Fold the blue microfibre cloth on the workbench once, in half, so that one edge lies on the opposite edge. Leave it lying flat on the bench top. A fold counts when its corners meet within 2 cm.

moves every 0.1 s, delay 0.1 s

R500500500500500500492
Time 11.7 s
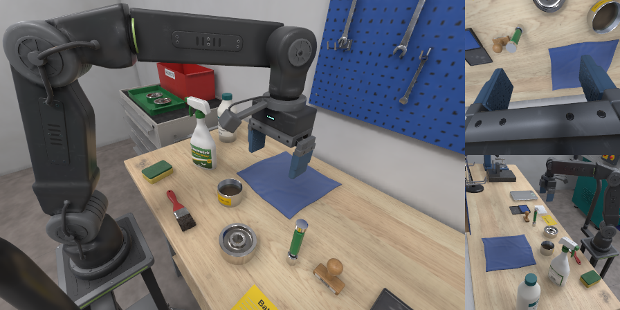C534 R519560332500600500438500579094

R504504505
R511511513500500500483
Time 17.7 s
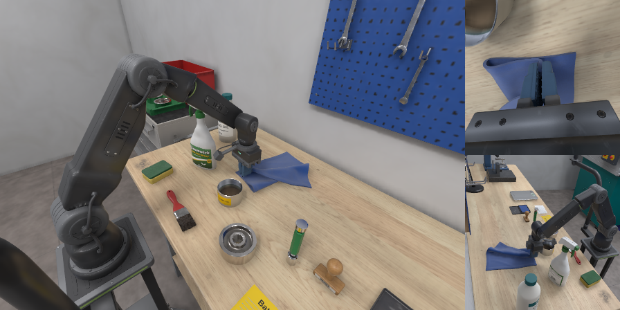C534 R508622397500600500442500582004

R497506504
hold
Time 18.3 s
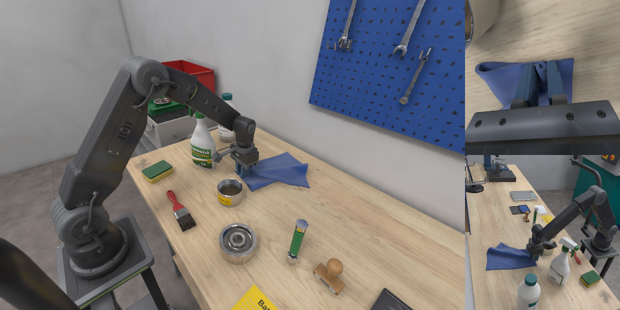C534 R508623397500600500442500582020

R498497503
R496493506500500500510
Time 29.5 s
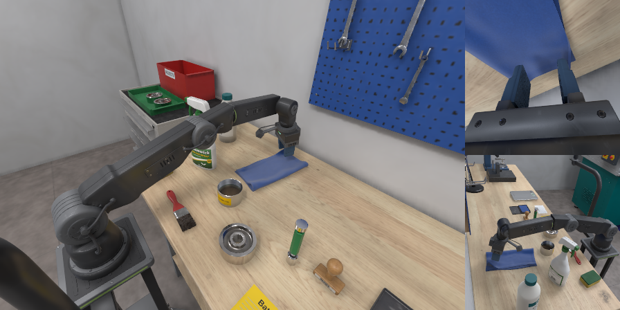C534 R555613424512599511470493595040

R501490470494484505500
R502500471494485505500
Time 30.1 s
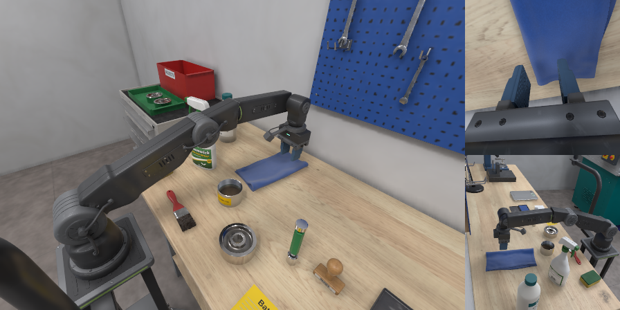C534 R550609405500600501443499582040

hold
hold
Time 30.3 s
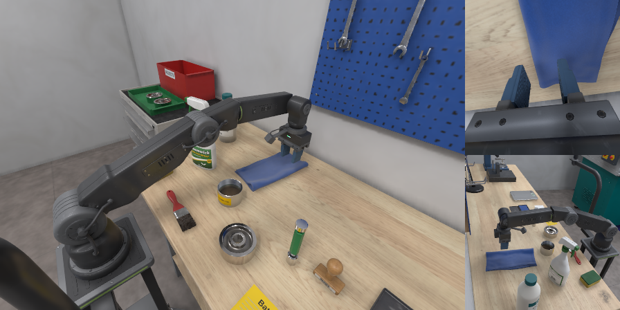C534 R550609404500600500442500582040

hold
R490500495
R480500490
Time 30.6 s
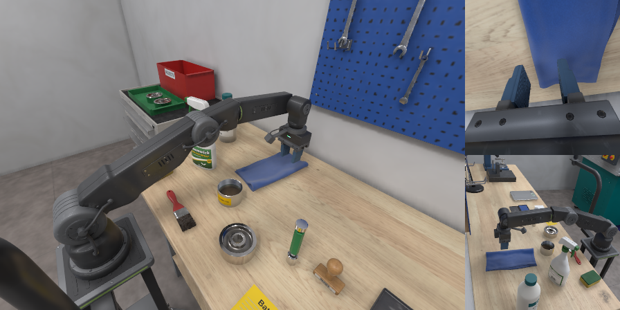C534 R547609403500600500442500582040

R472499487
R466502484
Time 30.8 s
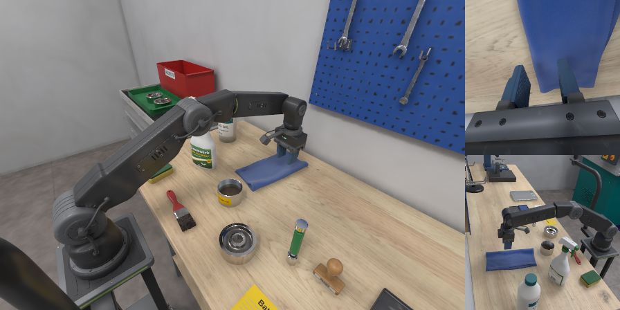C534 R541609400500600501442500582040

R460504480
R457508479
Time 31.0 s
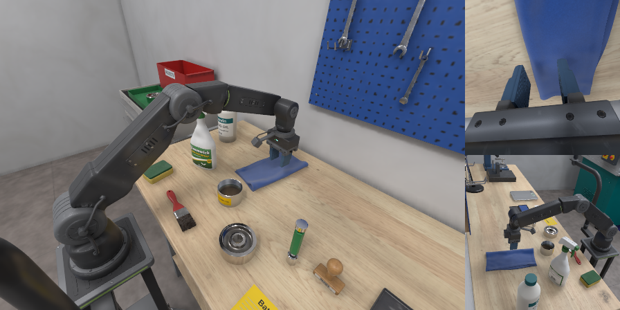C534 R535610397501600501442500582040

R458513480
R465520483499499501500
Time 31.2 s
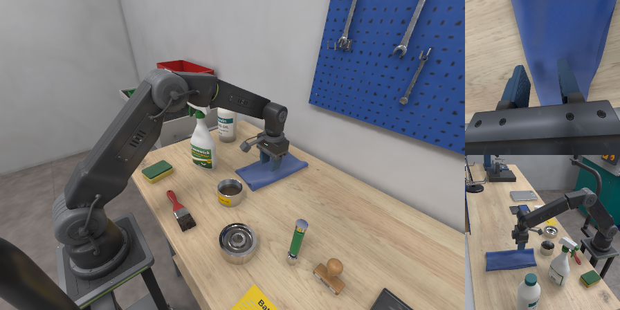C534 R526612393501600501442500582040

R474524487
R484524492
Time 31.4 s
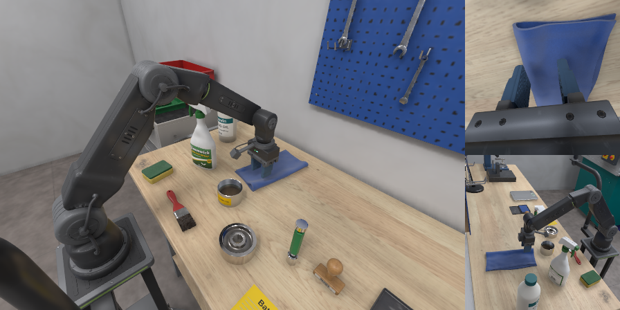C534 R519619389500600500442500581040

R492521496
R497518499
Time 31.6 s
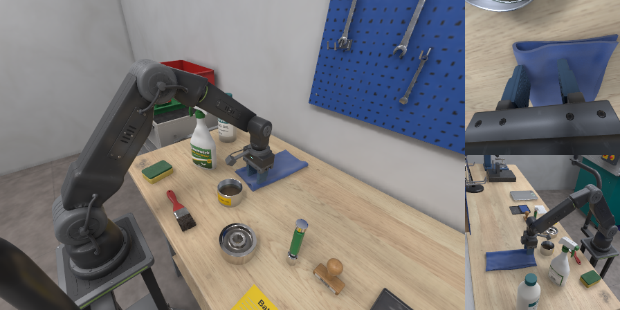C534 R518622389500600500442500581040

R499513500
hold
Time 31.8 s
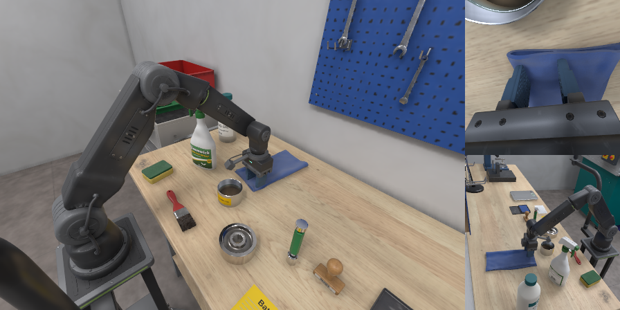C534 R518624389500600500442500581040

hold
R500492500
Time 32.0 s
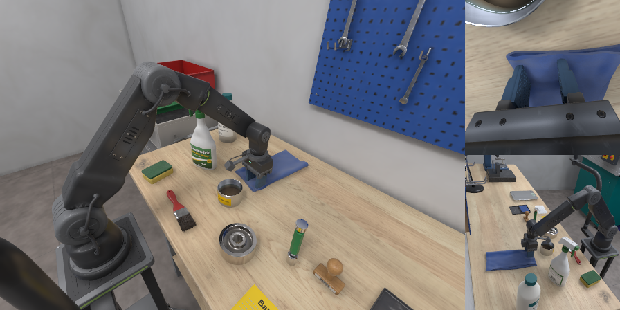C534 R518624389500600500442500581040

R499481500500500500527
R499467502
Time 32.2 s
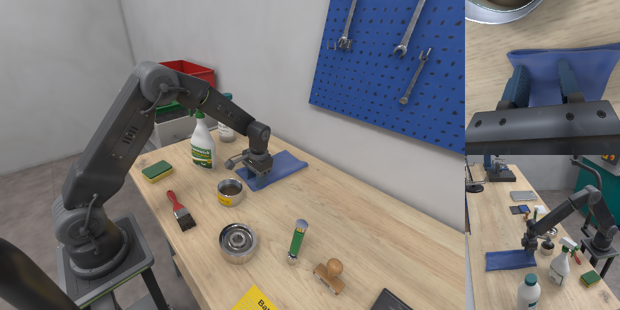C534 R518621389500600500442500581040

R498458504500500500540
R496454506500500500540
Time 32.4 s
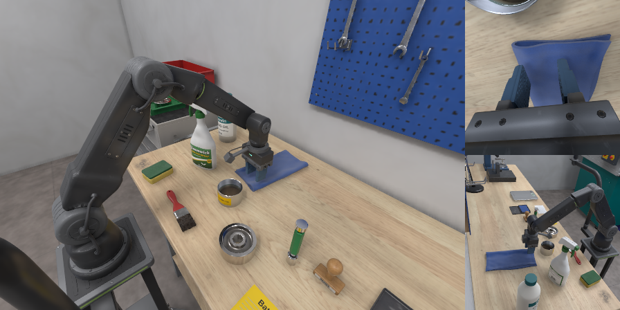C534 R518612390500600500442500581041

R495455507500500500540
R495460507500500500540
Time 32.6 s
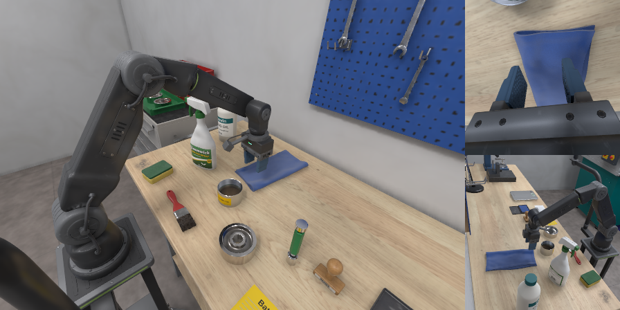C534 R517602391500600500442500581060

R495469506500501501534
R497483504
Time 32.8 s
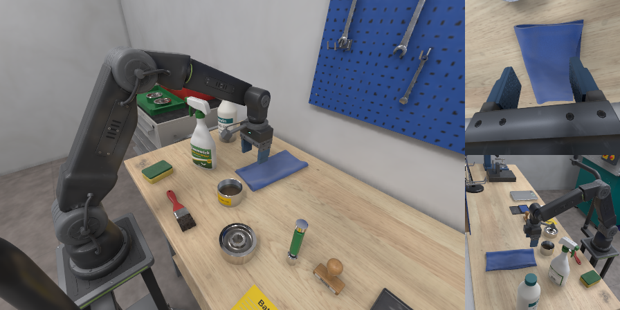C534 R515594393500600500442500582082

R499494502500500500500
hold
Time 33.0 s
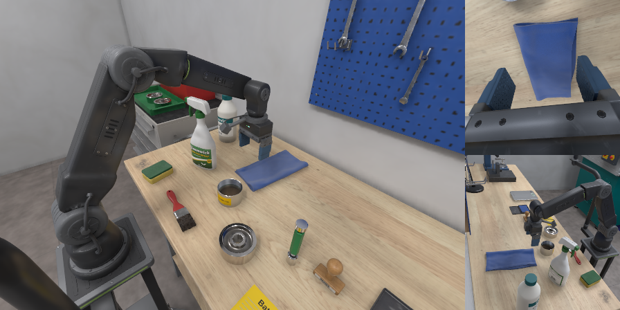C534 R515594393500600500442500582094

hold
hold
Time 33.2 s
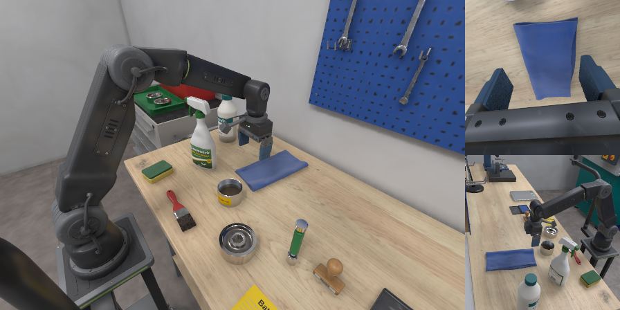C534 R515594393500600500442500582094

hold
hold
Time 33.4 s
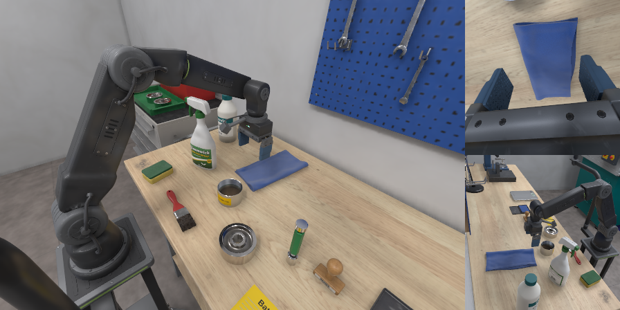C534 R515594393500600500442500582094

hold
hold
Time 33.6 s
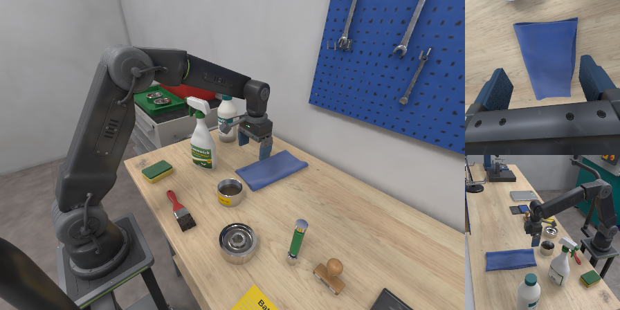C534 R515594393500600500442500582094

hold
hold
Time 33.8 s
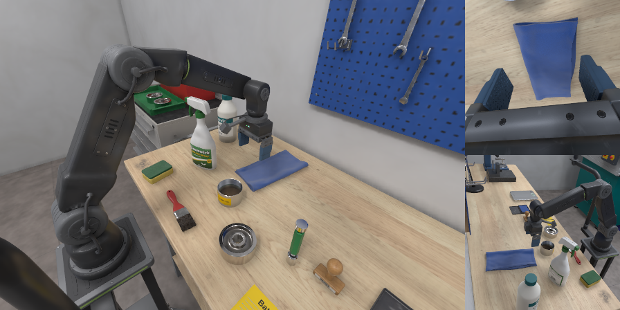C534 R515594393500600500442500582094

done
